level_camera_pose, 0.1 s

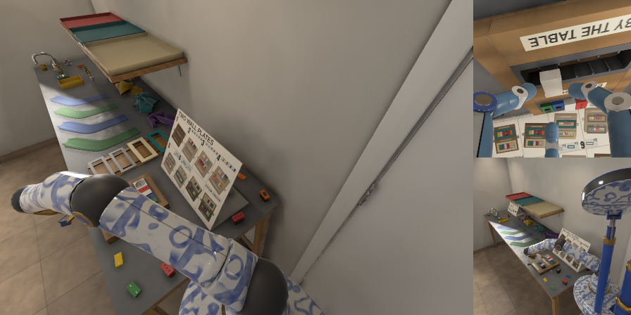R -432 668 404, 39 84 38, -7 -39 92, 53, tips 0 -30 147, 26 15 147, -37 21 147. Base. Head -39 45. Camera 743, 0 70 71, 100 0 0
R392667351539584538493461592053t500500500i500500500m500500500 B500500500 E500500

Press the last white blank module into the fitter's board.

R392666351536588531507464593054t500501500
